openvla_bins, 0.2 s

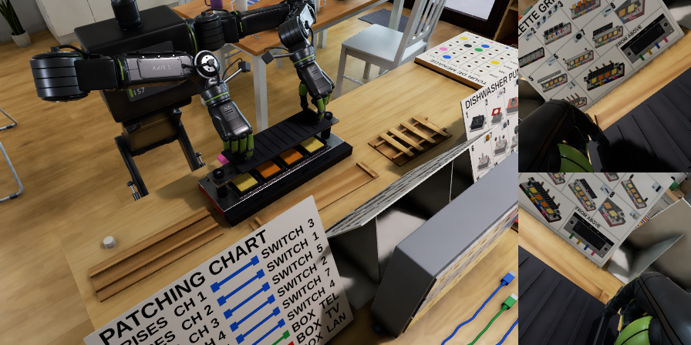R -45 -54 915, 5 70 71, 59 56 -59, 22, tips 15 21 124, 15 70 125, 6 45 63, -10 43 56, -22 42 51. L 149 -164 1014, 5 70 71, -59 -55 58, 21, tips 15 -22 124, 15 -72 125, 6 -45 63, -10 -43 56, -22 -41 51. Base. Camera 767, -5 -70 -71

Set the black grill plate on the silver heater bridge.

127 129 130 128 128 128 17 128 128 128 128 128 128 128 128 128 128 128 128 128 128 128 128 129 129 128 128 128 14 128 128 128 128 128 128 128 128 128 128 128 128 128 128 128 128 128 128
